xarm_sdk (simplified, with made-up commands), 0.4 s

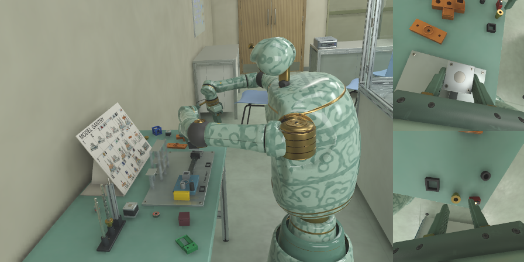R 417 -527 62, -17 -9 -98, 49 -87 0, 40. L 505 -251 85, 4 -57 -82, -100 -5 -1, 50. Base. Camera 234 1140 704, 17 -91 -37, -99 -15 -8
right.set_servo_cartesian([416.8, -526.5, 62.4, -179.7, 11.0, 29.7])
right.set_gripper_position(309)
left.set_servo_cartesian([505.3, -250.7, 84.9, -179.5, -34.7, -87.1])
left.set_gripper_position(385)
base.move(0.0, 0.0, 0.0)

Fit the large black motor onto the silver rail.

right.set_servo_cartesian([413.1, -574.8, 48.9, -180.2, 11.8, 17.7])
left.set_servo_cartesian([504.2, -265.6, 71.6, -179.1, -35.0, -90.4])
left.set_gripper_position(309)
